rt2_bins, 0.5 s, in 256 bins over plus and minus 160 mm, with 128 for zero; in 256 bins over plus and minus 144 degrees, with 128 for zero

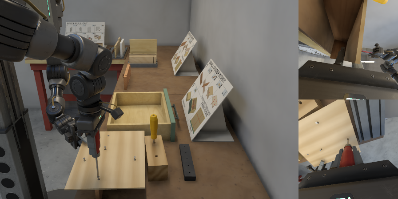R 384 -369 1014, 0 0 -100, -10 -99 1, 27. L 302 -172 887, 68 -73 0, 0 0 100, 22. Base. Camera 560 -995 1469, -1 91 -42, 100 2 0

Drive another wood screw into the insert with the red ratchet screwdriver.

0 129 129 127 128 128 71 255 128 128 128 128 128 128 204 128 128 128
